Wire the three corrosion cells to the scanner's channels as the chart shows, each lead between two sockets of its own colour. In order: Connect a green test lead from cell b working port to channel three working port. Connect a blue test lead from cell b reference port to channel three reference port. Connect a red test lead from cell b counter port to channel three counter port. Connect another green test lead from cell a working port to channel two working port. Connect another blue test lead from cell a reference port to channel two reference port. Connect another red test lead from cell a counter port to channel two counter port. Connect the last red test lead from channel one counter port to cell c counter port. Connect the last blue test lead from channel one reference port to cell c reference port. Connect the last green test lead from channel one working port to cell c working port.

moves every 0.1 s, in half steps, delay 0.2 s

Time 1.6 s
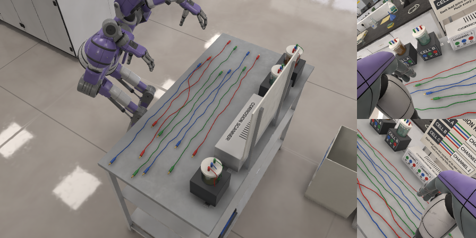C550 R445749546500600500597500476096t515488623i521606624m504606625r487607622e386760524 L507741608500600500403500524096t515512623i521394624m504394625r487393622e494731678

hold
Lm500502500
Li498500500m500519499r500511501
Li496500500m500544485r500542494
Li495500500m502554462r502563467
Lm502539457r503549448
Li498500500m502516470r502521457
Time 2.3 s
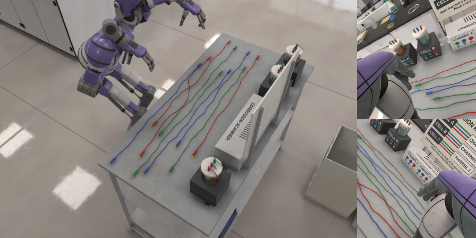C550 R445749546500600500597500476096t515488623i521606624m504606625r487607622e386760524 L507741608500600500403500524085t515512623i518395624m504429616r487425619e494731678

Lr501502478
Lm500501494r500500492
Lm500500496
Rm500498500 Lm500500497
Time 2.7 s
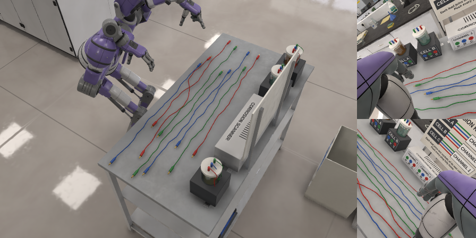C550 R445749546500600500597500476096t515488623i521606624m504606625r487607622e386760524 L507741608500600500403500524072t515512623i515395624m506456578r490460568e494731678

Ri498500500m500481499r500489501
Ri496500500m500456485r500458494
Ri495500500m502446462r502437467
Rm502461457r503451448
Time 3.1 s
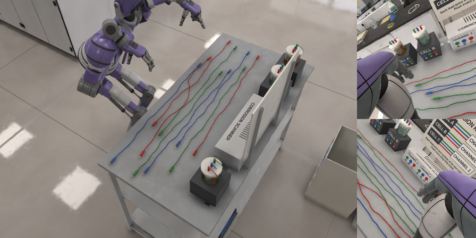C550 R445749546500600500597500476096t515488623i520606624m504593625r487598622e386760524 L507741608500600500403500524072t515512623i515394624m506456574r490460566e494731678

Ri498500500m502484470r502480459
Rr501497481
Rm500499494r500499493
Rm500500496r500500495
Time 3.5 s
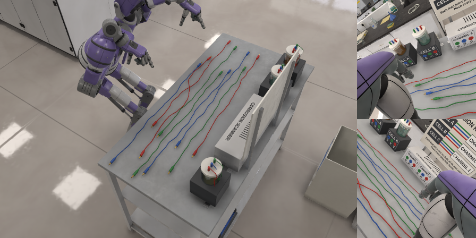C550 R445749546500600500597500476071t515488623i516605624m506544579r490540573e386760524 L507741608500600500403500524072t515512623i515394624m506456574r490460566e494731678

R500496500r500501496 L500494500
R498482501e498484501 L498482501e497484500
R498466501e496468501 L497466500e496468501
R498454501499500498500e496454501 L497452500499500498500e493456500
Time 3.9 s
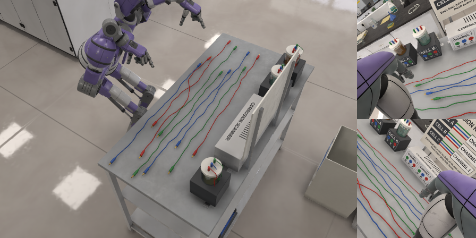C550 R445748546500600500597500476072t515488623i515606624m506544575r490540566e387760524 L507740608500600500403500524072t515512623i515394624m506456574r490460566e494730678

R497446500e497448502 L498446501e490454497
R499448498e497448502 L500446500e490456497
R500452500e494450502 L500450500e490456497
R500456500e492454503 L500456500e493460497
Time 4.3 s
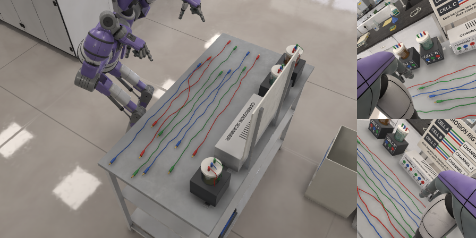C550 R444737546501600500597499476072t515488623i515606624m506544575r490540566e386750524 L507729608501600500403501524072t515512623i515394624m506456574r490460566e492722678

R500458500e490454503 L500460500e494462499
R500456500e490450503 L500456500e494460499
R500460500e490456503 L503462500e494464499
R503474500e491466501 L503474500e498472501
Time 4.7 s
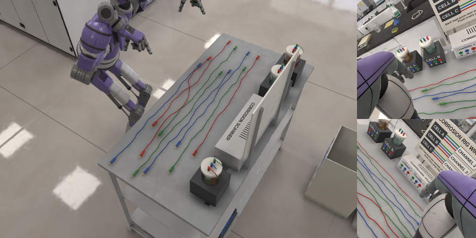C550 R444728546501600500597499476072t515488623i515606624m506544575r490540566e385740524 L506720608501600500403501524072t515512623i515394624m506456574r490460566e491713677

R504492499501500502500 L504496499501500502500e501488502
Le500494500
hold
hold
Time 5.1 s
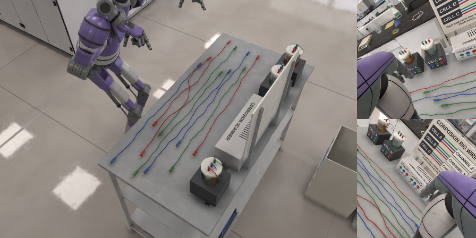C550 R445723546500600500597500476072t515488623i515606624m506544575r490540566e383733525 L507716608500600500403500524072t515512623i515394624m506456574r490460566e490707677

hold
R500498500
R507502495502500499500
R522510479503500498500
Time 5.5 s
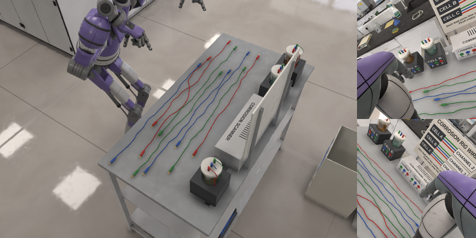C550 R445723546500600500597500476072t515488623i515606624m506544575r490540566e383733525 L507716608500600500403500524072t515512623i515394624m506456574r490460566e490707677

R544526459508500494500
R568548437510500493500
R586574417509502491500e519562496 Le500500500
R595602403504502492500e526576499
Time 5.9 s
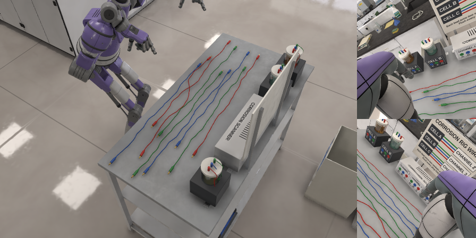C550 R452727540503600504597498477072t515488623i515606624m506544575r490540566e384736524 L507716608500600500403500524072t515512623i515394624m506456574r490460566e490707677

R600630399498502494500e531582502
R594656404491502501500e532580507
R581666418486498505500e533580511
R565660436482496506500e528574515
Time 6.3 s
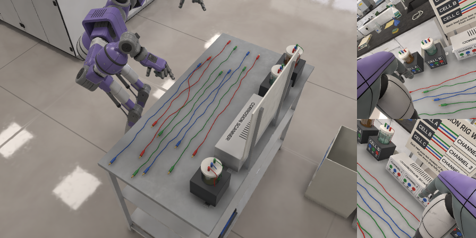C550 R472751520506600507597496475072t515488623i515606624m506544575r490540566e388749524 L507716608500600500403500524072t515512623i515394624m506456574r490460566e490707677

R550646457480494507500e522564517
R533610474485494506500e515546514
R518568487489494505500e507528510
R507532495
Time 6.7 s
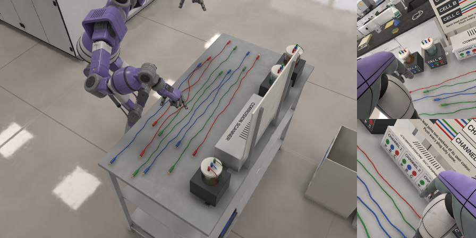C550 R484783507500600496598499479072t515488623i515606624m506544575r490540566e394764527 L507716608500600500403500524072t515512623i515394624m506456574r490460566e490707677

R502506499497500500500
hold
hold
hold
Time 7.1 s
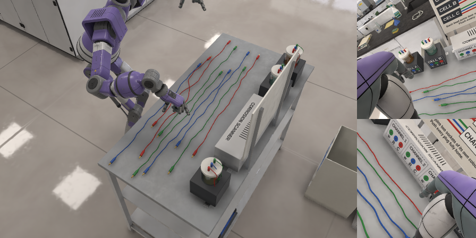C550 R485789506498600492598500481072t515488623i515606624m506544575r490540566e395767528 L507716608500600500403500524072t515512623i515394624m506456574r490460566e490707677

hold
L504506502498502501500
L510512507498504504500
L518520514495506506500e518532514
L523528518493506507500e523548518
L529538524491508511500e526560526
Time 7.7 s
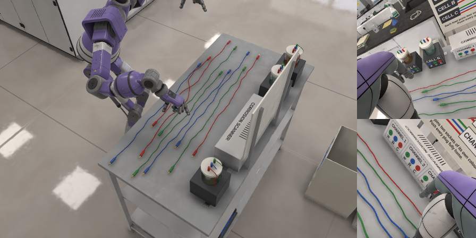C550 R485789506498600492598500481072t515488623i515606624m506544575r490540566e395767528 L509717609498600499403499525072t515512623i515394624m506456574r490460566e491709679

L534544530491508511500e525564536
L538552539488508511500e524576544
L542560549486508512500e521590544
L545566556485506510500e515596548
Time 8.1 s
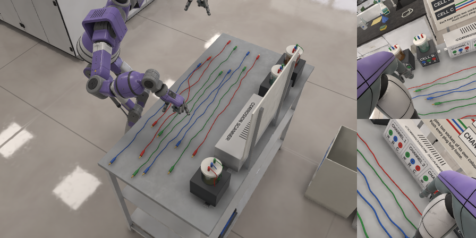C550 R485789506498600492598500481072t515488623i515606624m506544575r490540566e395768528 L515726614491599492405493531072t515512623i515394624m506456574r490460566e496720684

L546574565486504508500e507600561
L543580575487500506500e496604567
L541586586489496505500e485606569
L536588592491494501500e475602572
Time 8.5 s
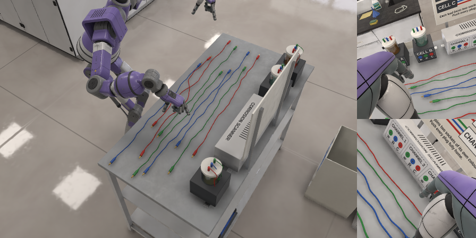C550 R486789506498600492598500481072t515488623i515606624m506544575r490540566e395768528 L524740627483597482407491536072t515512623i515394624m506456574r490460566e500741695

L531594603496492501500e462602578
L522590607499492498500e451590576
L513586611504490495500e444580577
R500502500 L504582613508490494500e438568576
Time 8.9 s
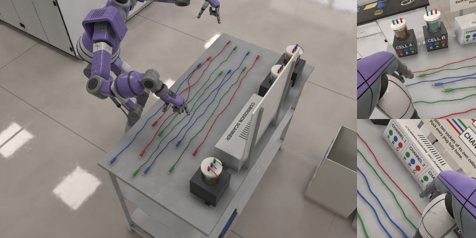C550 R486789506499600492598500481072t515488623i515606624m506544575r490540566e395768528 L531759647483596476406492532072t515512623i515394624m506456574r490460566e494763711

L497576610513490494500e434556574
L490566607516490491500e431542571
L484556602519492492500e433532565
L480546596520494491500e437522560
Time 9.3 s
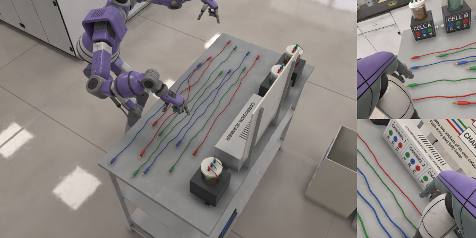C550 R486789506499600492598500481072t515488623i515606624m506544575r490540566e395768528 L532776671490598480403495524072t515512623i515394624m506456574r490460566e481778728

L477536582521496492500e444512552
L478528572521498492500e449504546
L480522561520498493500e456498538
L482516550517500496500e464496533
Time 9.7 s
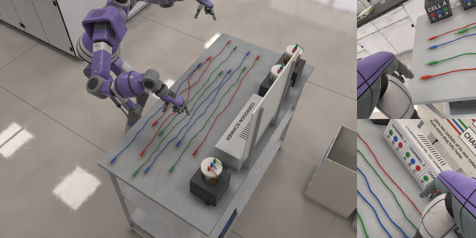C550 R486789506498600492598500481072t515488623i515606624m506544575r490540566e395768528 L528785691497600494402499520072t515512623i515394624m506456574r490460566e467783741

L485510538513500498500e475494523
L490506527510500497500e483496517
L494502516e490496510
L497502507504500499500
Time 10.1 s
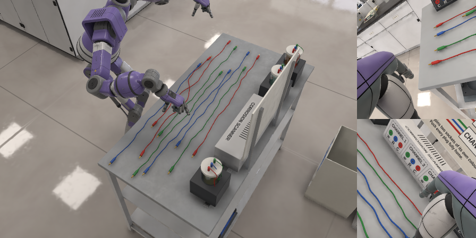C550 R486789506498600492598500481072t515488623i515606624m506544575r490540566e395768528 L525789701501600505402500520072t515512623i515394624m506456574r490460566e459783748

hold
hold
hold
hold
B505499496
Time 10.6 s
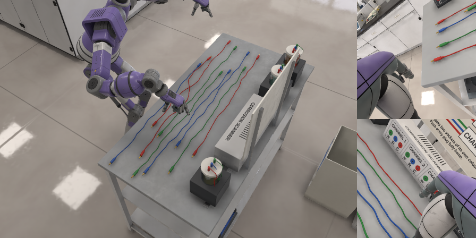C550 R486789506498600492598500481072t515488623i515606624m506544575r490540566e395768528 L524789703502600508402500520072t515512623i515394624m506456574r490460566e458783750

B515497486
B528494473
B541491462
B551489453
B558487447
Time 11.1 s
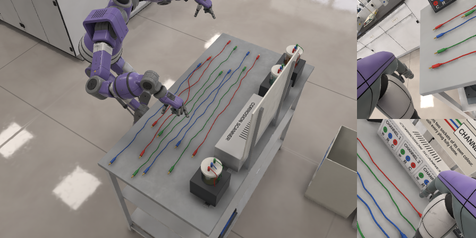C550 R484788500498600492597500477072t515488623i515606624m506544575r490540566e396768525 L531788695503600508403501523072t515512623i515394624m506456574r490460566e467783744

B561486443
B562485442
B559486445
B552488452
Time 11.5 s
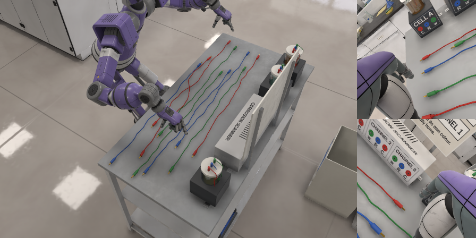C550 R482789477497600493593500462072t515488623i515606624m506544575r490540566e398768515 L558789663503600507407500538072t515512623i515394624m506456574r490460566e501783721

B542491461
B530494472
B517496483
hold
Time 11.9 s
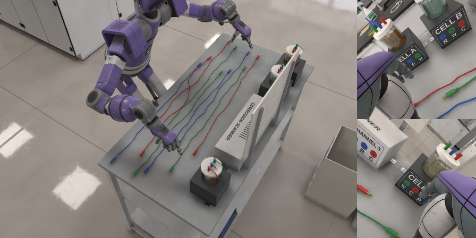C550 R477789454496600494586500449072t515488623i515606624m506544575r490540566e399768505 L579789627504600507414500551072t515512623i515394624m506456574r490460566e531782694

hold
hold
L500500500
hold
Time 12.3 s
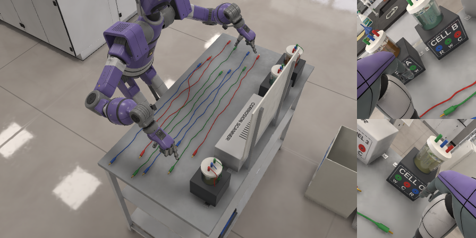C550 R474789450496600494585500447072t515488623i515606624m506544575r490540566e398768503 L581789620505600507415500553072t515512623i515394624m506456574r490460566e536783688

hold
hold
hold
hold
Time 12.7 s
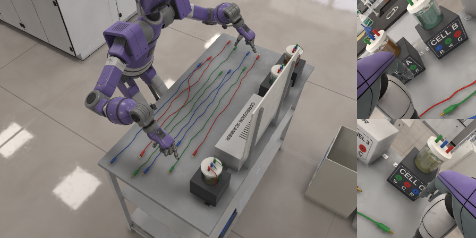C550 R474789450496600493585500447072t515488623i515606624m506544575r490540566e398768503 L581789620505600507415500553072t515512623i515394624m506456574r490460566e536783688

E501500
E517504
E544510
E570516
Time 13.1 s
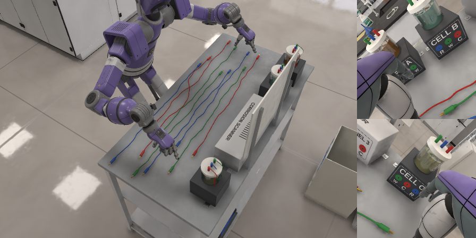C550 R475789450496600493585500447072t515488623i515606624m506544575r490540566e398768503 L581789620505600507415500553072t515512623i515394624m506456574r490460566e536783688

E581518
E568515
hold
hold
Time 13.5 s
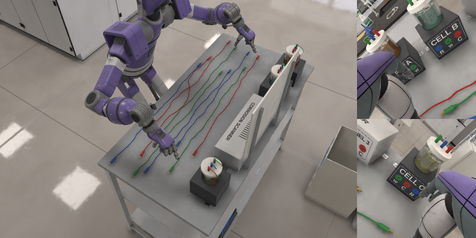C550 R474789450496600493585500447072t515488623i515606624m506544575r490540566e398768503 L581789620505600507415500553072t515512623i515394624m506456574r490460566e536783688

hold
hold
hold
hold
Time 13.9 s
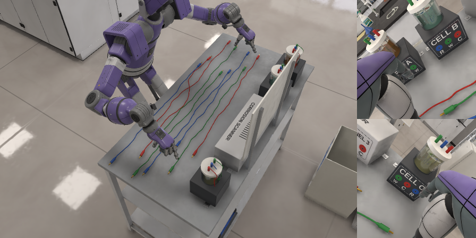C550 R474789450496600493585500447072t515488623i515606624m506544575r490540566e398768503 L581789620505600507415500553072t515512623i515394624m506456574r490460566e536783688

hold
R500510500t500505501i500496501 L500510500t500495501i500504501
R500520500t500510502i500490502 L500520500t500490502i500510502
R500530500t500512501i500489501 L500530500t500488501i500511501
R500534500t500511499i500487496 L498536501t500489499i500513496
R500544500t500510494i500489491 L498542501t500490494i500511491
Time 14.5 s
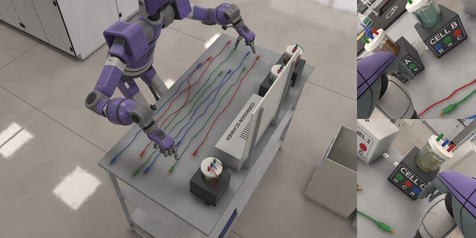C550 R474791450496600493585500447064t515493624i515600625m506544575r490540566e398769504 L581791620504600507415500553064t515507624i515400625m506456574r490460566e535783688

R500552500t500511487i500488484 L498550501t500489487i500512484
R498556501t501511484i501489487 L498554501t501489484i501511486
R498554501t501510488i501490492 L498556501t501490488i501510492
R501548502t501512494i501490498 L498548501t501488494i501510498
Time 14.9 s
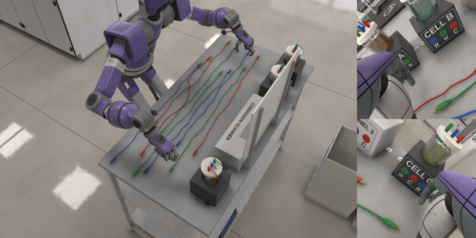C550 R475800450496600494585500447039t515509619i515582616m506544575r490540566e397773506 L581800620504600507415500553039t516491619i515418616m506456574r490460566e530787690

R501542502t500510498i501490500 L500544500t500490498i501511500
R500534500t501510499i501495500 L500534500t501490499i501505500
R500526500t500503500i500499499 L500526500t500496500i500501500
R500516500t500500498i501494497m500500498r500500499 L498514501t500500499i501505498m500500499r500499499
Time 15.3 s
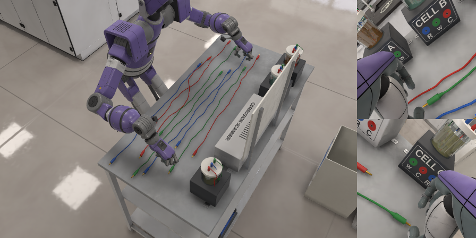C550 R474810451496600493585500447018t517523607i517569608m506544575r490540566e397777508 L581810621504600507415500553018t517477607i517432608m506456574r490460566e525790692

Rt500496500i500497500m500499500r500499500 Lt500504500i500502500m501500500r500499500
Rt500502500m500500501 Lt500498500m500500501
Rm500500501r500500501 Lt500497499i500503499m500500501
R500502500 L502502499t500499500i500500501r500501500
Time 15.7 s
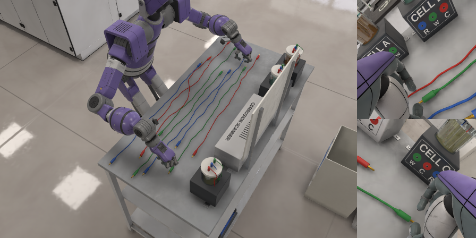C550 R474814450496600493585500447013t517526606i518564607m506543573r490540566e397778509 L580814621505600507415500553013t517474606i518436607m506456574r490459565e523791692

R506508501t501507497i502492496m500500498r500501498 L506514491497500495500t500498499i500502499
R513518501t501501500i500500499m500501500r500500499 L509526482492498488500t501499501i500499501
R517526500i499502501m500500501 L510538479490498485500i500499500
R517532500500498500500i499504502m500500501r500500501 L508546480490500485500
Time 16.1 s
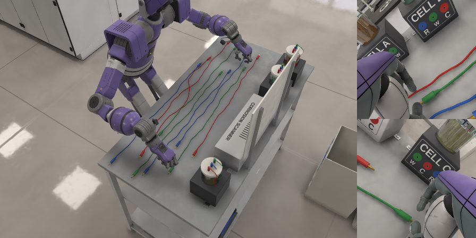C550 R475815451496600493585500447008t517530606i518563607m506543574r490540566e397779509 L581815620506600506415502553010t517472606i518437608m506457574r490460566e523792692

R516534501 L505542487493500490500
R512534499 L502532496
R508532502 L494520502
R506526501 L489512505502500503500
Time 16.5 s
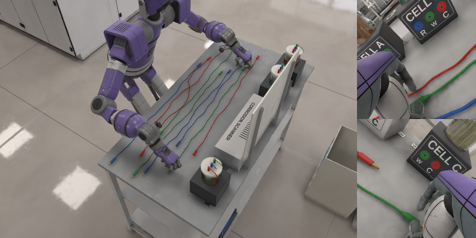C550 R478821451496600493585500448009t518530606i518564608m506543574r490540566e401782510 L583823616515599500416513552010t518471607i518436608m506456575r490460566e517797691

R503520501 L493510505509500513500
R502512499 L500510500513500523500
R500506500 L503506498509500516500
R500504500 L502504499505500507500
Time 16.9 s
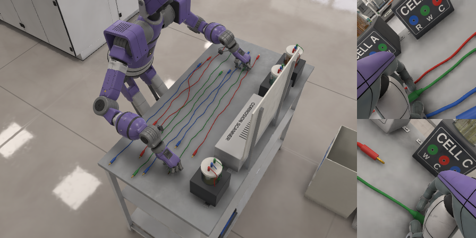C550 R480827451496600493585500448009t518529606i518564608m506543574r490540566e402784511 L582827617511599502415508552009t518470606i518436608m506456575r490460566e516798690

Lt499500500
hold
hold
Ri500501501
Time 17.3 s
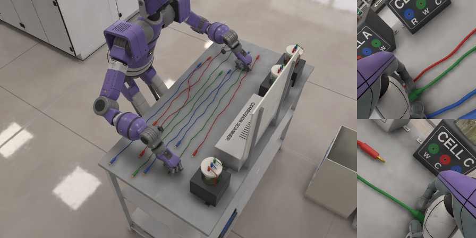C550 R480827451496600493585500448009t518529606i518564607m506543574r490540566e403785511 L582827616504600507415500552009t518471607i518436607m506456575r490460566e520797688

Rt499505500i500496501 Lt500495500i500504501
hold
R498502501t500504500i500496500 L498502501i500504501
R498500501i500495500 L498500501i500505501
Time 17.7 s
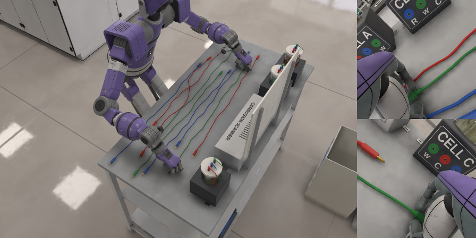C550 R480827451496600493585500448008t518530606i518563607m506543574r490540566e403785511 L582827616504600507415500552008t517470607i518436607m506456575r490460566e520797688

R498498501t500501500 L498498501t500498500
R500494500t500502500i500500501 L500496500i500505500
R502488503t501505497i501494497m500500499r500500499 L499490498t501499498i501504497m500500499
R505476507t502513491i503486491m500500497r500500497 L495478493500502500500t502489493i503512492m500500497r500499498
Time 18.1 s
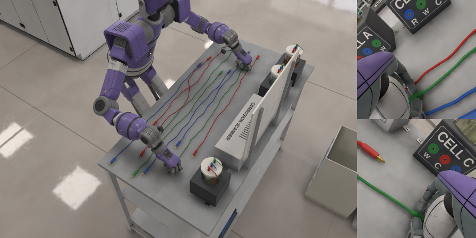C550 R480827451496600493585500448002t517534607i518558608m506543574r490540566e402784511 L582827617504600507415500552002t517466607i518441609m506457575r490460566e520797688

R506462513499494498500t503519486i505480485m500500497 L495464489499510498500t502480488i504519487r500500497
R511448519501482497500t502518489i504482487m500500497r500500497 L494450485496524498500t503478487i503520486m500500497r500500497
R517436525499468496500t502520489i504480487m500500497r500500497 L496438483495538496500m500500497r500500497
R522422529498460494500m500500497 L500428483494546495500m500500497r500500497
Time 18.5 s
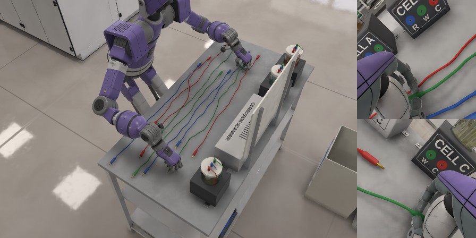C550 R480822452496600493586500449000t518537604i519557607m506543572r490540563e401783510 L581823615504600506416500555000t517464605i521444607m506456572r490460564e522796688

R527410535499454491500m500500497r500500497 L506420481494552495500i504520485m500500497r500500497
R534402539499448491500t503519488i504480485m500500497 L516418481492554496500m500500497r500499497
R546410546499446491500m500500497r500501497 L525422483492554496500
R560428556499444491500 L531424478492552496500t503480487m500500497r500499498
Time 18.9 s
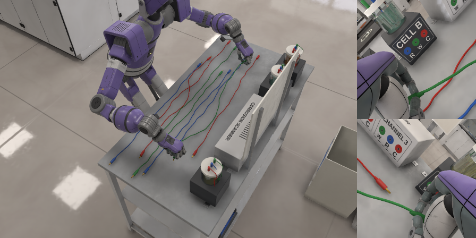C550 R485806458503600491597495475000t517537605i519557608m506543568r490541560e401777506 L581808611509600500439505579000t517463605i519444608m506456568r490460560e529787691

R574460565499444491500m500501498r500501498 L532444466492552496500
R585494570498444489500 L529476446492554496500m500499497r500499498
R588528571499444491500 L518514434492554496500
R586548569500444490500m500501499r500501499 L508540431491554494500
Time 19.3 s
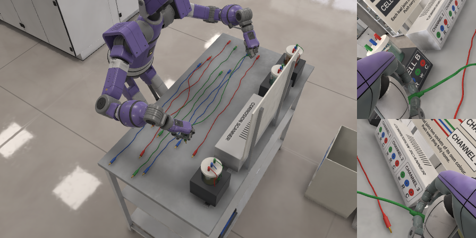C550 R498791470513599493598489515000t517537605i519557608m506544565r490542557e411774502 L587792606511599491474511596000t517463605i519444608m506456565r490458557e539779687

R581556561498446489500 L500556437493552493500
R575560553498450489500 L499562442493552493500
R568560543499452491500 L503564444493552493500
R558556531498460494500 L508560451493546493500
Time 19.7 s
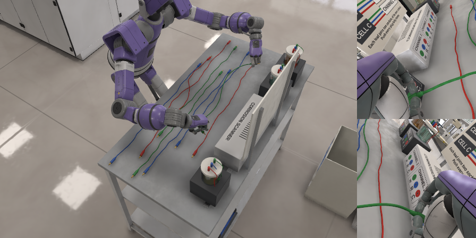C550 R516799485521598498583483553000t517537605i519557608m506545563r490543556e428780503 L589799591509598482513517598000t517463605i519444608m506455563r490458556e544782672

R547550519498468494500 L509550460494540495500
R534542511498474494500 L508540470497532495500
R521528505498482497500 L509526482498522497500
R508514502 L504514492
